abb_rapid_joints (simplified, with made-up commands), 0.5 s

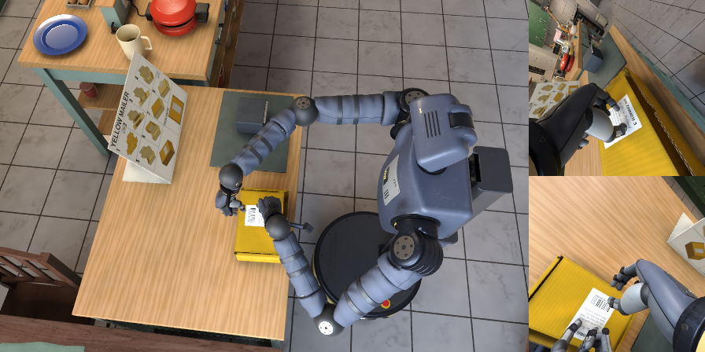R joints 87 -2 -90 54 83 -82 53, 581 73 982, -50 2 -87, 86 6 -50, 19, tips 14 30 125, 23 63 125, 6 64 125, -10 40 66, -22 39 59. L joints 39 33 -43 114 63 -76 -35, 479 67 950, 26 2 -96, -7 100 0, 16, tips 15 -25 124, 15 -67 125, 6 -43 73, -10 -40 65, -21 -39 59. Torso joints 731. Base. Camera 398 551 2304, 8 -42 -90, -99 -12 -3
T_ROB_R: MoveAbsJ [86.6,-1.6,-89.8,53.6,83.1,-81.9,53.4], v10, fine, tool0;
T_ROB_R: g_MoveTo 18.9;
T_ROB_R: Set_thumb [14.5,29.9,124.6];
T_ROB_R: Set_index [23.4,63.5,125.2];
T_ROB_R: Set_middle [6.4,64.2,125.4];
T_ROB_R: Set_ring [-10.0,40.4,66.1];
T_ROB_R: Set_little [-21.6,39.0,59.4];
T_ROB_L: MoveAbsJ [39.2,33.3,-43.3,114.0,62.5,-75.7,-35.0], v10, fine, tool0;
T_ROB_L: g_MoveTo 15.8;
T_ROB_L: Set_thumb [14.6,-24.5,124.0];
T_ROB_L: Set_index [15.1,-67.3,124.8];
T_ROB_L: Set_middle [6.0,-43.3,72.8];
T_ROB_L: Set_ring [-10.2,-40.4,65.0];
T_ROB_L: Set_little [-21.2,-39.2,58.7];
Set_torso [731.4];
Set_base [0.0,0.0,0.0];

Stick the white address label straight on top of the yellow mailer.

T_ROB_R: MoveAbsJ [89.8,10.5,-89.6,69.1,84.3,-82.1,53.7], v150, fine, tool0;
T_ROB_R: g_MoveTo 22.4;
T_ROB_R: Set_thumb [15.1,27.9,124.6];
T_ROB_R: Set_index [23.4,65.5,125.2];
T_ROB_R: Set_middle [6.4,66.3,125.5];
T_ROB_R: Set_ring [-10.0,40.2,65.8];
T_ROB_R: Set_little [-21.4,39.0,59.5];
T_ROB_L: MoveAbsJ [41.8,32.2,-42.8,110.1,64.6,-76.2,-37.1], v50, fine, tool0;
T_ROB_L: g_MoveTo 16.7;
T_ROB_L: Set_thumb [14.4,-24.4,124.4];
T_ROB_L: Set_index [14.8,-68.9,125.6];
T_ROB_L: Set_middle [6.0,-43.2,72.6];
T_ROB_L: Set_ring [-10.1,-40.0,65.0];
T_ROB_L: Set_little [-21.2,-39.2,58.9];
Set_torso [732.4];
Set_base [0.1,0.0,0.0];
